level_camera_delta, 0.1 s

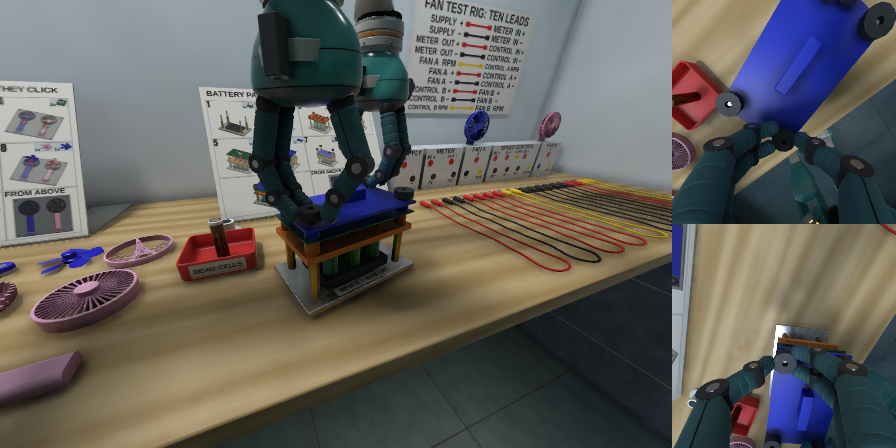R 50 76 339, 0 100 0, 70 0 -72, 16, tips 0 -18 145, 12 16 146, -12 15 146. L -24 76 208, 0 100 0, 92 0 -40, 16, tips 0 19 145, 12 -14 146, -12 -16 146. Head -6 25. Camera 201, 0 42 91, 100 0 0

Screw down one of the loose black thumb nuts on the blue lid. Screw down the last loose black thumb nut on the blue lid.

R500500499500560500485t500512496i500492497m500495498 L498500498499560500485t500489496i500505498m500508497
